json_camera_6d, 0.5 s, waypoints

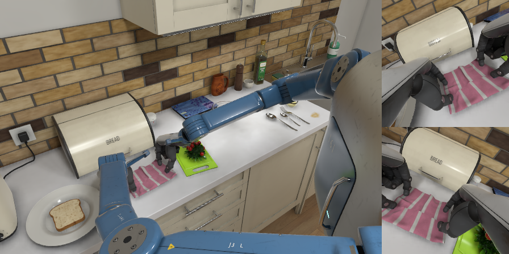R -119 168 1213, -19 88 43, -60 -45 67, 19, tips 21 38 176, 22 95 178, 9 62 106, -14 57 94, -31 56 84. L -247 230 1128, 22 71 67, 60 45 -67, 18, tips 22 -39 176, 22 -95 178, 8 -61 105, -14 -57 94, -30 -56 84. Camera 1765, -2 -82 -58
{"right": {"position": [-0.119, 0.168, 1.213], "rotation": [-0.781, 0.132, -0.611, -0.596, -0.449, 0.665], "gripper": 0.019, "thumb": [0.021, 0.038, 0.176], "index": [0.022, 0.095, 0.178], "middle": [0.009, 0.062, 0.106], "ring": [-0.014, 0.057, 0.094], "little": [-0.031, 0.056, 0.084]}, "left": {"position": [-0.247, 0.230, 1.128], "rotation": [0.773, -0.548, 0.321, 0.595, 0.450, -0.666], "gripper": 0.018, "thumb": [0.022, -0.039, 0.176], "index": [0.022, -0.095, 0.178], "middle": [0.008, -0.061, 0.105], "ring": [-0.014, -0.057, 0.094], "little": [-0.030, -0.056, 0.084]}}

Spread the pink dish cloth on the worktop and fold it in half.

{"right": {"position": [-0.117, 0.172, 1.216], "rotation": [-0.788, 0.135, -0.601, -0.595, -0.419, 0.686], "gripper": 0.000, "thumb": [0.023, 0.055, 0.172], "index": [0.024, 0.079, 0.173], "middle": [0.009, 0.061, 0.101], "ring": [-0.014, 0.057, 0.090], "little": [-0.030, 0.057, 0.080]}, "left": {"position": [-0.246, 0.234, 1.131], "rotation": [0.768, -0.547, 0.333, 0.595, 0.418, -0.686], "gripper": 0.019, "thumb": [0.021, -0.037, 0.177], "index": [0.022, -0.095, 0.178], "middle": [0.007, -0.061, 0.105], "ring": [-0.014, -0.057, 0.094], "little": [-0.030, -0.056, 0.084]}}
